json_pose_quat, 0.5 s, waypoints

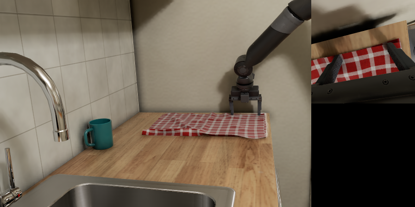R 529 -211 17, 1 -35 -94, -100 -1 0, 101. Camera 463 1170 369, 32 -93 -21, -95 -31 -7
{"arm": {"position": [0.529, -0.211, 0.017], "rotation": [0.123, 0.700, -0.692, 0.126], "gripper": 0.101}}

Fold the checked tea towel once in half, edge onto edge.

{"arm": {"position": [0.520, -0.212, 0.014], "gripper": 0.108}}
